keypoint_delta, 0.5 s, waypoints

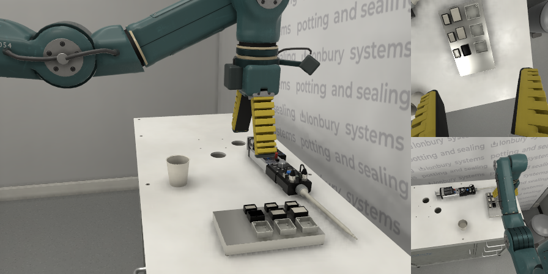R 79 212 554, 0 100 0, 21 0 -98, 92. Base. Camera 405, 0 34 94, 100 -1 0

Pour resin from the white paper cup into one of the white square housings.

R500532500 B500500500
